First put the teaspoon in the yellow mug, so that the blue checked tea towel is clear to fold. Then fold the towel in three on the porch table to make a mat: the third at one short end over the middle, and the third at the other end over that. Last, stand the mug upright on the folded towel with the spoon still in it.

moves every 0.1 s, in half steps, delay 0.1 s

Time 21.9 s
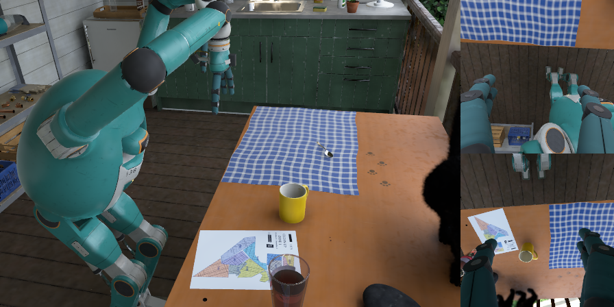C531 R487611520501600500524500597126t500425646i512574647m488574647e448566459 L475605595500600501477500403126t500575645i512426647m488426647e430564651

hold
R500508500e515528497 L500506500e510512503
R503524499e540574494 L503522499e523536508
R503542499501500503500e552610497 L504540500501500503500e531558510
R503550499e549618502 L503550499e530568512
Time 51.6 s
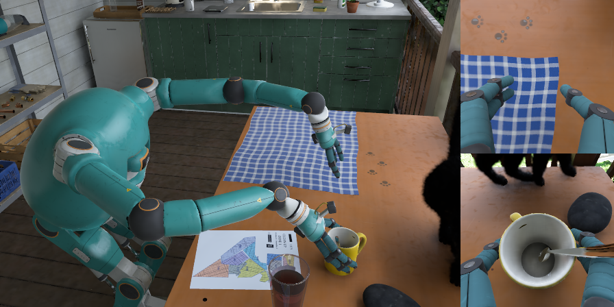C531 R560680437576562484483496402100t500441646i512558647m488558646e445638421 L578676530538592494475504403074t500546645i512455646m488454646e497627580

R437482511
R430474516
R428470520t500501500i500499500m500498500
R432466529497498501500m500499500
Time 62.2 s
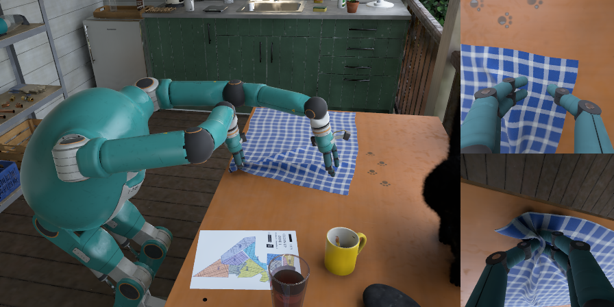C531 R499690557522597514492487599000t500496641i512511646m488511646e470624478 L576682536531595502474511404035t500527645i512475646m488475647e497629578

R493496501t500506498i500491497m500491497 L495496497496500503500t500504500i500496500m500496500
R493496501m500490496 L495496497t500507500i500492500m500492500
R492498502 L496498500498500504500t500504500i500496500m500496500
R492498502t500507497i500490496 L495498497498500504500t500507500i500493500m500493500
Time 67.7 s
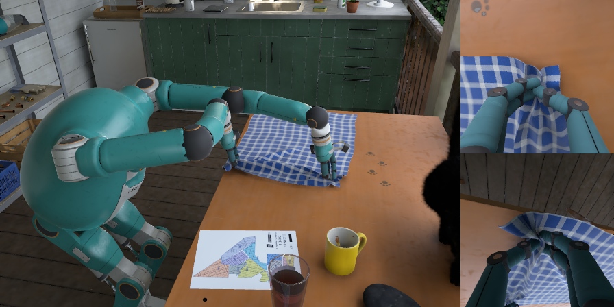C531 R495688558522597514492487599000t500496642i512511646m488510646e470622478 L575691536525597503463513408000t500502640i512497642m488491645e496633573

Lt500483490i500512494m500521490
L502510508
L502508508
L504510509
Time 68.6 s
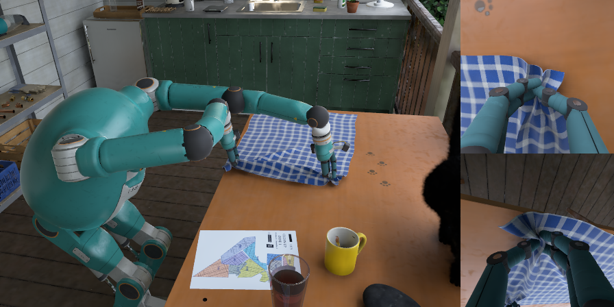C531 R495688558522597514492487599000t500496642i512511646m488510646e470622478 L575691537525597504463513408000t500502640i512498642m488491645e496633573

R501490489e498486487 L502490492497500494500
R502482483 L501474482496502491500m500522489
R500478479 L499462477495502488500t500487493i500507497m500519492
R499482481 L500464479495500488500t500492496i500503499m500514494
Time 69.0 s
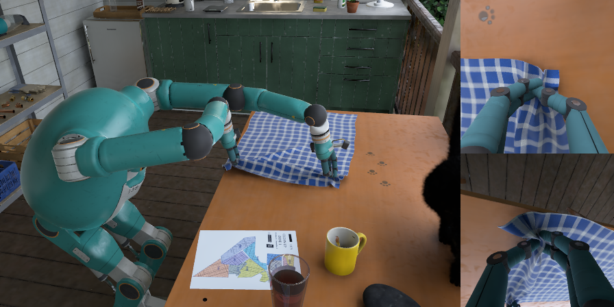C531 R495684555522597514492487599000t500496642i512511646m488510646e469619474 L575686534532595501463513408000t500501640i512500642m488490646e497631578

R501488487 L501474485496500491500t500497499i500499500m500511496
R501492494 L500486491t500496499i500501500
hold
hold
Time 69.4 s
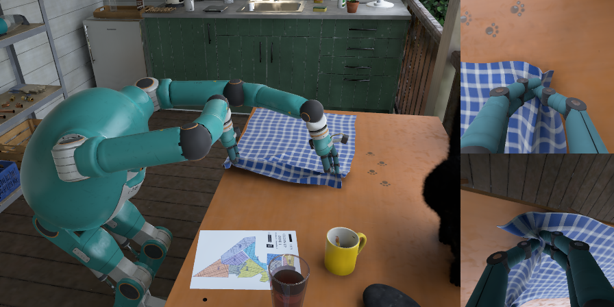C531 R495682553522597514492487599000t500496642i512511646m488510646e469618472 L576682531535594499463513408000t500501641i512498643m488490647e498629580

Lt500495498m500512495
Li500503499
Lt500494498
Lm500513495
R499502490 L500500491499500497500
R496502475 L497502476t500494497i500504498
R492502452 L492502452497500494500m500514494
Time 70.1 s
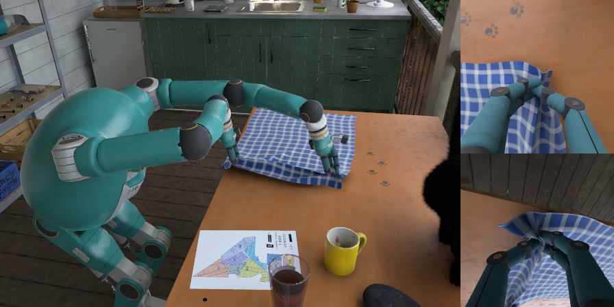C531 R494683551522597514492487599000t500496642i512511646m488510646e468618470 L576682529536593499463513408000t500501642i512498644m488490647e497629578

R490502426 L489502425494502490500
R487502406e478496411 L485504407492502486500
R486502397e470494401 L483504397491502484500
R485502398e463494405 L483502397488502480500
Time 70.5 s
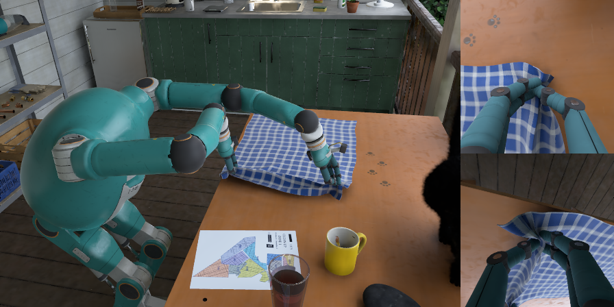C531 R492683532522596514492487599000t500496642i512511646m488510646e464618451 L573683510545589493463512408000t500501642i512498644m488490647e495631569

R486500401 L484498400486502481500
R491488424 L489488425488502484500
R496472461 L498474462491502491500
R506458510497500501500 L509460509498500499500
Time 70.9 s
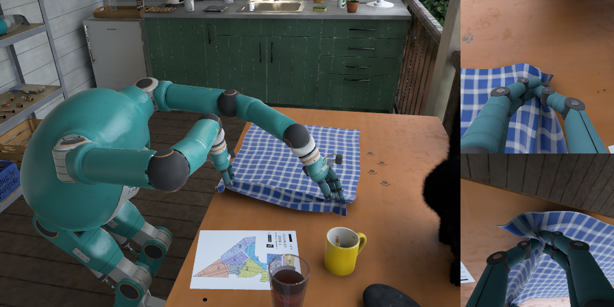C531 R489680516522596515492487599000t500496642i512511646m488510646e457616437 L571680494555582486463508407000t500501642i512498644m488490647e493631562

R515450552 L519448552504500509500
R520452580497500501500 L526450581507500513500
R523462595496500500500e535476594 L527462592507500513500
R525478600e532482604 L528478600506500510500
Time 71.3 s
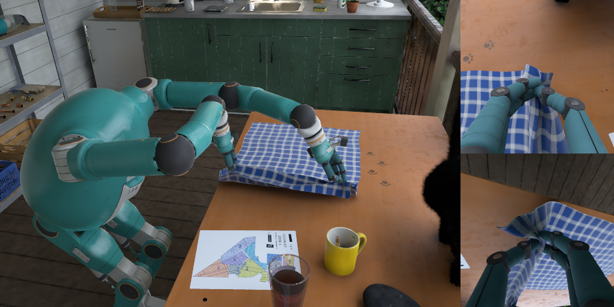C531 R494671531521597512492489599000t500496642i512511646m488510646e463611452 L575670509548587489463509408000t500501642i512498644m488490647e495625569

R526492603498500499500e525488607 L528490602502500508500
R526506603498500499500t500510495i500488495m500487495 L528506602498500504500
R527518601t500513493i500485493m500485493 L527518601496500498500
R526530599499500497500t500516491i500483492m500483492 L526532599496500495500
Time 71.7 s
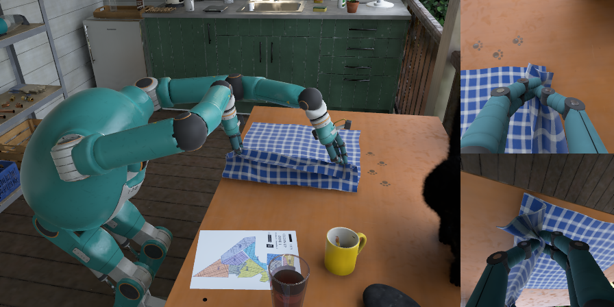C531 R500671553521597510492491599000t500496642i512511646m488510646e467611476 L581671532546588489463508408000t500501642i512498644m488490647e498625587

R524542593499500497500t500519489i500481490m500480490 L524542593494500494500t500493497
R522554585499500497500t500521487i500479489m500478489 L522552585494502494500
R519562574499500497500t500522486i500478488m500477488e493536587 L520560575494502494500
R514558558 L515556556494500494500
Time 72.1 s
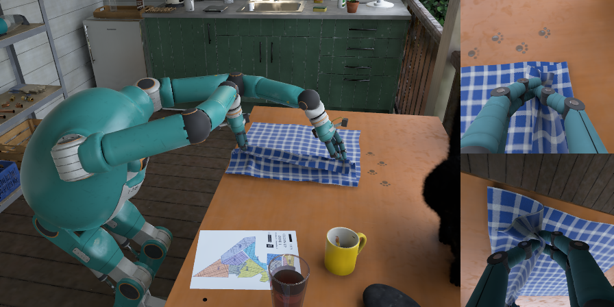C531 R504682572522597509492493599000t500497642i512510646m488509646e467619497 L586682550550586485462505408000t500501642i512498644m488490647e498632604

R511542538499500497500 L509544537496500495500
R507526520 L506524519
Rt500519488i500480490m500479489 L502512508
Rt500517490i500482491m500482491
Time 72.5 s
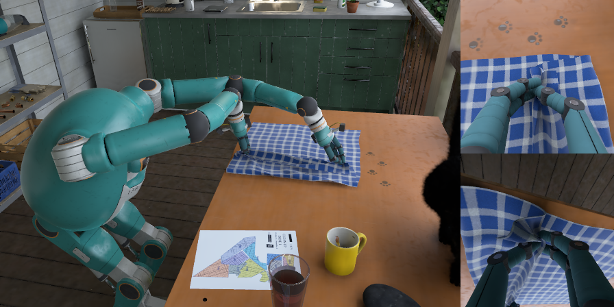C531 R506688578523597508492493599000t500497642i512510646m488509646e466623504 L588688556551584483462504408000t500501642i512498644m488490647e497635609

Rt500511494i500486494m500486494
R500502500t500507497i500490496m500490496
hold
hold
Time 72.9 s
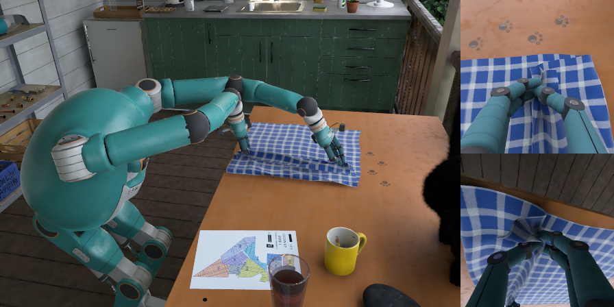C531 R506688577523597509492493599000t500496642i512510646m488510646e466623504 L588688556551584483462504407000t500501642i512498644m488490647e497635609

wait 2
R501500503t500505498i500493497m500492497 L501500503t500494497i500503499m500513495
R502500505t500503499m500493497 L502500505t500501500i500498501m500507497
R501500510t500501500i500496498m500495498 L503500511t500510503i500492503m500500499
R502500513t500494502i500501500m500501499 L504500514t500511503i500491502m500498499
R502500513t500488503i500505500m500506500 L504500514t500517503i500487502m500492499
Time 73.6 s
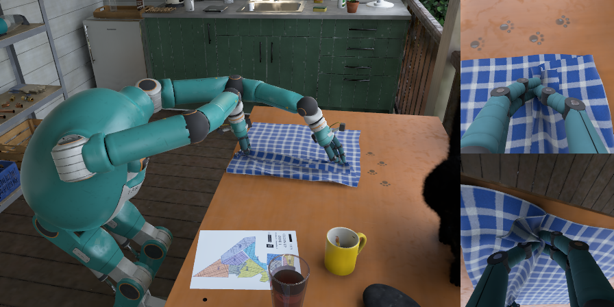C531 R506688579523597509492493599000t500495643i512510646m488510646e465624506 L588688557551584483462504407000t500505643i512495645m488491646e497635610

R502500513i500504501m500505501 L502500513t500507501i500494501m500496500
R504500514t500489502i500508501m500509501 L502500513t500508501i500491501m500492501
R504500514t500495500i500504500m500504500 L504500514i500495500m500496500
R504500514t500493500i500508500m500507500 L504500514t500507500i500492500m500492500
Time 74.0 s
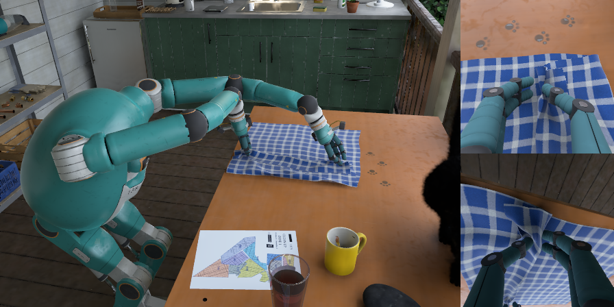C531 R507689582523597508492493599016t500483646i512516647m488516647e464625510 L589688560551584483462504408016t500517646i512484647m488484647e496635611

R502498513t500497500i500503500m500503500 L504498514t500503500i500497500m500497500
R502486513t500493500i500508500m500507500 L503488511t500506500i500493500m500493500
R503472511t500496500i500504500m500504500 L503472511501500498500t500503500i500496500m500496500
R502454508t500492500i500508500m500508500 L502450508t500508500i500492500m500492500
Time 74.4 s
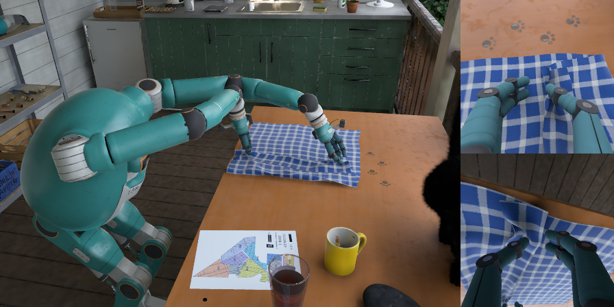C531 R508686585523597508492493599028t500477646i512522647m488522647e462624513 L590686563551584483462504407028t500524646i512478647m488478646e496634612

R502440505t500497500i500503500m500504500 L501440507t500503500i500497500m500497500
R502444505t500494500i500506500m500506500 L500444504t500506500i500494500m500494500
R501460503 L501460503
R500480500 L502480501
